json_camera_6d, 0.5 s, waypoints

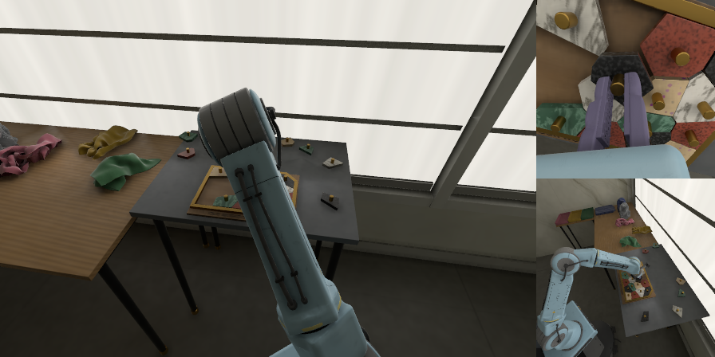R -49 -18 870, -9 57 82, 95 -21 25, 12. Base. Head -27 40. Camera 1446, 0 -77 -64
{"arm": {"position": [-0.049, -0.018, 0.870], "rotation": [-0.314, -0.794, 0.520, 0.945, -0.209, 0.251], "gripper": 0.012}, "base": [0.000, 0.000, 0.000], "head": [-0.470, 0.698]}

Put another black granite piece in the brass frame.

{"arm": {"position": [-0.048, -0.012, 0.876], "rotation": [-0.322, -0.792, 0.519, 0.942, -0.214, 0.259], "gripper": 0.007}, "base": [0.000, 0.000, 0.000], "head": [-0.469, 0.698]}
